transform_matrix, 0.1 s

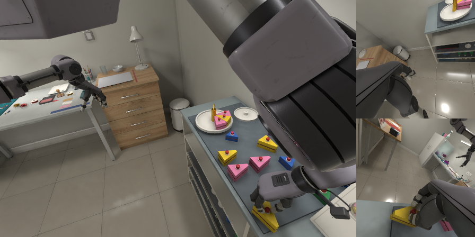R 79 -492 68, 0 0 -100, -26 97 0, 17, tips 14 31 124, 22 63 125, 5 63 126, -11 40 66, -27 38 59. L 167 305 212, -33 4 -94, -94 5 34, 96, tips 15 12 123, 26 -105 124, 5 -106 125, -16 -106 122, -40 -102 103. Base. Camera -237 -426 604, 68 44 -58, 47 -88 -11
right matrix: -0.966 -0.260 -0.002 0.079 -0.260 0.966 0.002 -0.492 0.002 0.003 -1.000 0.068; gripper: 0.017; thumb: 0.014 0.031 0.124; index: 0.022 0.063 0.125; middle: 0.005 0.063 0.126; ring: -0.011 0.040 0.066; little: -0.027 0.038 0.059
left matrix: -0.061 -0.941 -0.334 0.167 -0.998 0.050 0.042 0.305 -0.023 0.336 -0.942 0.212; gripper: 0.096; thumb: 0.015 0.012 0.123; index: 0.026 -0.105 0.124; middle: 0.005 -0.106 0.125; ring: -0.016 -0.106 0.122; little: -0.040 -0.102 0.103
base: 0.000 0.000 0.000

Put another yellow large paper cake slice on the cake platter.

right matrix: -0.966 -0.260 -0.002 0.079 -0.260 0.966 0.002 -0.493 0.002 0.002 -1.000 0.068; gripper: 0.011; thumb: 0.015 0.035 0.124; index: 0.022 0.060 0.125; middle: 0.005 0.058 0.126
